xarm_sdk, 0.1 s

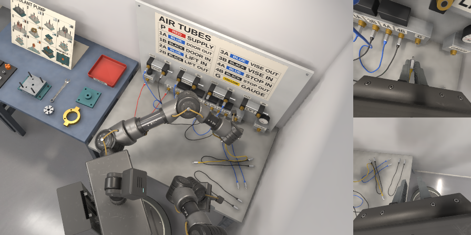R 407 -118 280, 43 -21 -88, -43 -90 0, 28. L 679 235 115, 33 38 -87, 75 -66 0, 12. Base. Camera 110 -330 1692, 18 40 -90, 94 -32 5
right.set_servo_cartesian([407.4, -118.2, 279.6, -180.0, -28.4, -25.7])
right.set_gripper_position(216)
left.set_servo_cartesian([678.9, 235.0, 115.0, -179.7, -29.9, 48.7])
left.set_gripper_position(96)
base.move(0.0, 0.0, 0.0)

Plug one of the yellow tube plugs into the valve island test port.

right.set_servo_cartesian([407.6, -118.2, 279.5, -180.0, -28.4, -25.7])
left.set_servo_cartesian([699.4, 253.0, 84.5, -180.0, -32.8, 45.3])
left.set_gripper_position(3)
